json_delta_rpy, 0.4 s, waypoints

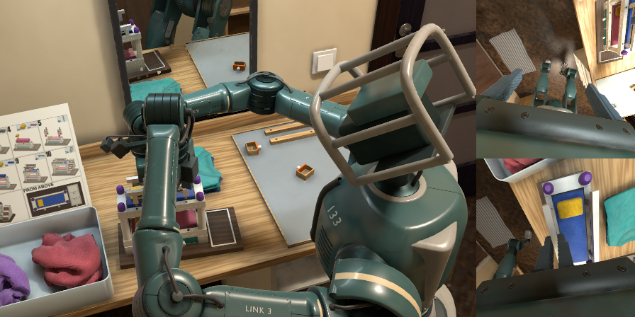R 568 -124 234, 0 0 -100, 45 -89 0, 9. L 406 95 435, 0 0 -100, 0 -100 0, 110. Base. Camera 72 797 1205, 22 -72 -65, -96 -28 -1

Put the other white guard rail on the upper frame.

{"right": {"position": {"x": 0.9, "y": -0.3, "z": -11.8}, "rotation": {"roll": 0.0, "pitch": 0.0, "yaw": -0.5}, "grip": 0.00}, "left": {"position": {"x": 0.2, "y": 0.2, "z": -0.2}}}
